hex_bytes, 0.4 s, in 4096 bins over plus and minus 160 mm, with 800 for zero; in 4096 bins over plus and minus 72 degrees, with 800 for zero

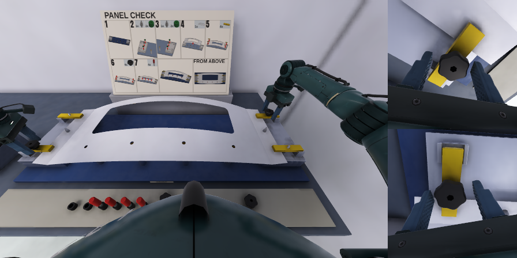R 369 400 501, 0 100 1, 29 0 -96, 58. L -621 398 303, 1 100 0, 39 0 -92, 58. Base. Head 0 46. Camera 494, 0 72 70, 100 0 0

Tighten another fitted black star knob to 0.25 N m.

8058028037F88064D2D568028047F880D7FA4D4D56800800800800800
